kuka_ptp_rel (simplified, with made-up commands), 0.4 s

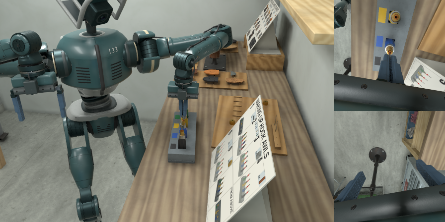R joints 115 50 -86 107 -75 103 -106, 428 -217 1115, 14 0 -99, 26 97 4, 110. L joints 123 69 -116 131 102 -86 28, 335 268 971, 0 -1 -100, 50 87 0, 3. Torso joints 358. Base. Camera 1310 -141 1565, -83 29 -48, 34 94 -2

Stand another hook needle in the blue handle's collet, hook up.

L: PTP_REL {A1 -0.62, A2 0.11, A3 -0.28, A4 0.24, A5 -0.75, A6 0.53, A7 0.14}
L: GRIP(0.0)
